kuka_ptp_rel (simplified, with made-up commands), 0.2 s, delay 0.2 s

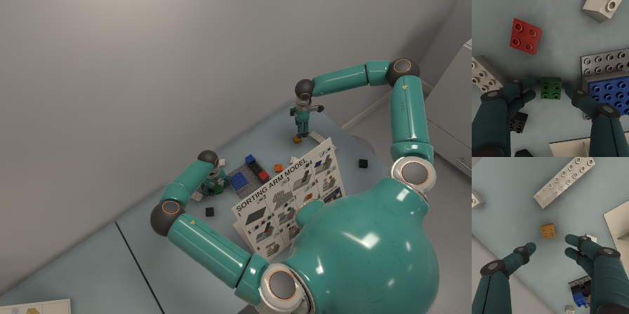R joints 109 72 -104 101 -78 67 76, 492 -274 900, 0 0 -100, -87 50 0, 45, tips 0 -32 146, 12 31 147, -12 31 146. L joints 106 48 -106 88 -79 61 -49, 519 142 822, 0 0 -100, -29 -96 0, 46, tips 0 32 146, 12 -31 147, -12 -31 147. Torso joints 454. Base. Camera 4 304 1932, 46 -24 -86, -59 -80 -9

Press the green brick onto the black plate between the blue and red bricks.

L: GRIP(35.1)
L: SET_index({index_x 0.0, index_y 1.0, index_z 0.0})
L: SET_middle({middle_x 0.0, middle_y 1.0, middle_z 0.0})
